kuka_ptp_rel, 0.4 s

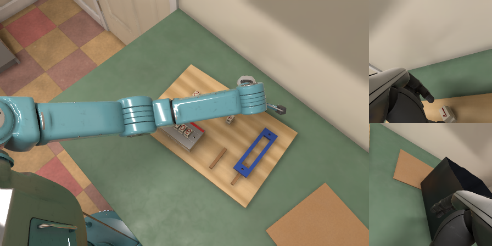R joints 26 3 -32 117 -7 -100 30, 465 -82 917, 0 0 -100, 100 0 0, 96, tips 15 -12 123, 21 106 124, 4 106 125. L joints 54 18 -10 51 -16 -91 77, 595 458 870, 0 -1 -100, -11 -99 1, 23, tips 15 -20 124, 15 -74 126, 6 -43 74. Torso joints 329. Base. Camera 413 34 1655, -1 41 -91, 100 -4 -3

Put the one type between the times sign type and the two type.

L: PTP_REL {A1 0.42, A2 -0.89, A3 -0.28, A4 -6.04, A5 -0.60, A6 5.09, A7 2.20}
L: GRIP(23.2)
